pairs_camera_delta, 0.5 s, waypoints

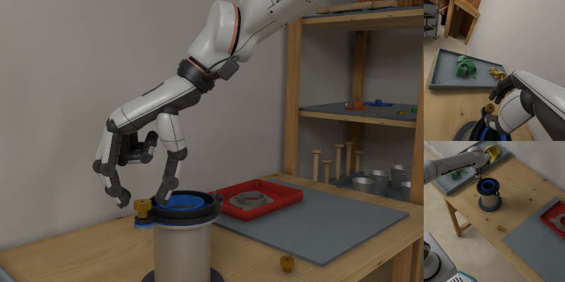R -111 83 680, -4 98 19, -100 -2 -9, 39, tips 21 36 176, 33 96 178, 9 97 178, -14 57 94, -30 55 85. Base. Camera 404, 0 -98 -18

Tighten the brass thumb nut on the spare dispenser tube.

position x=+0 y=+7 z=+2 rotation rx=-1.0 ry=-46.9 rz=-8.8 grip=+1 thumb thumb_x=+0 thumb_y=+0 thumb_z=+0 index index_x=+0 index_y=+1 index_z=-1 middle middle_x=+0 middle_y=+0 middle_z=+0 ring ring_x=+0 ring_y=+0 ring_z=+0 little little_x=+0 little_y=+1 little_z=-1 | base forward=+0 left=+0 turn_left=+0.0
